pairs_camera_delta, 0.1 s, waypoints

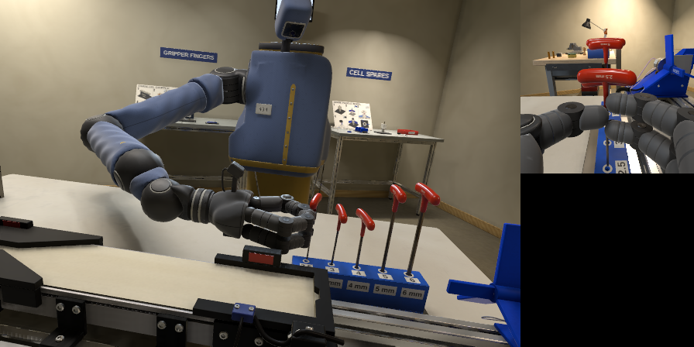R 90 83 538, 99 14 -8, -12 32 -94, 0, tips 0 -10 159, 15 8 160, -15 9 160. Base. Camera 1087, 8 -97 -25

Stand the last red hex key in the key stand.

position x=+0 y=+2 z=+1 rotation rx=-0.9 ry=-0.2 rz=-0.1 thumb thumb_x=+0 thumb_y=+2 thumb_z=-2 index index_x=+0 index_y=-1 index_z=+0 middle middle_x=+0 middle_y=-1 middle_z=+0 | base forward=+0 left=+0 turn_left=+0.0
